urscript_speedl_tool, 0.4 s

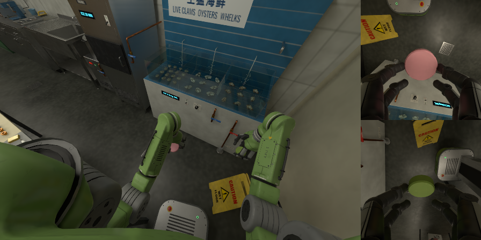R 304 623 283, -20 98 6, -24 1 -97, 47, tips 18 -30 147, 18 33 147, -18 29 146, -18 -29 146. L -33 647 336, 4 99 17, -97 0 24, 56, tips 18 36 146, 18 -37 147, -18 -33 146, -18 33 146. Base. Camera 1657, 0 79 61, 100 0 0

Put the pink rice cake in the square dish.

speedl(in_tool([-0.001, 0.000, 0.000, 0.00, 0.00, 0.00]), a=5) # right
rq_move(163) # right
set_thumb([0.000, 0.000, 0.000]) # right
set_index([0.000, 0.000, 0.000]) # right
set_middle([0.000, 0.000, 0.000]) # right
set_ring([0.000, 0.000, 0.000]) # right
speedl(in_tool([0.000, 0.001, 0.000, 0.00, 0.00, 0.00]), a=5) # left
rq_move(173) # left
set_thumb([0.000, 0.000, 0.000]) # left
set_index([0.000, 0.000, 0.000]) # left
set_middle([0.000, 0.000, 0.000]) # left
set_ring([0.000, 0.000, 0.000]) # left
set_base([-0.146, 0.012, -0.414])
